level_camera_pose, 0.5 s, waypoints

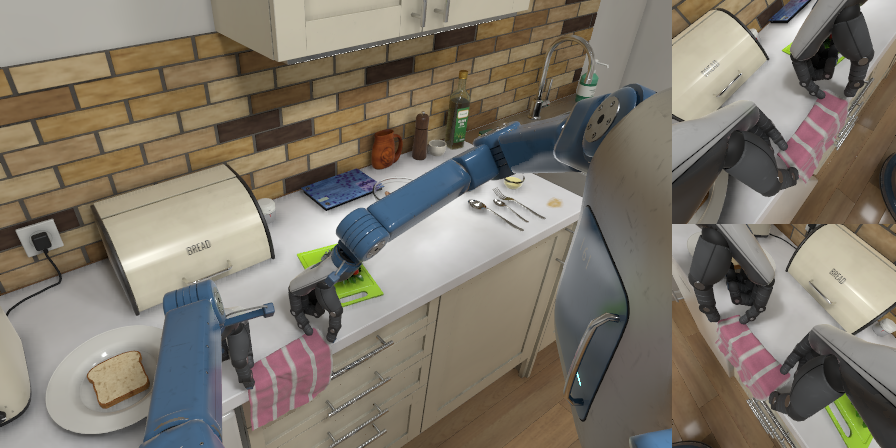R -51 828 760, 9 97 -22, -85 19 49, 22, tips 22 35 176, 21 96 178, 9 61 105, -14 57 94, -30 55 85. L -194 828 656, 18 97 -17, 17 -20 -97, 21, tips 21 -36 176, 21 -96 178, 9 -61 105, -14 -57 94, -30 -55 85. Camera 1765, -1 58 82, 100 2 0
R487707440509597478415519549022t500500500i500500500m500500500r500500500l500500500 L452707414518597483517480403021t500500500i500500500m500500500r500500500l500500500

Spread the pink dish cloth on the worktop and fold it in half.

R483708448510597478415520549025i499506501l501499500 L448708420518597483517480404025i499493501r500501499
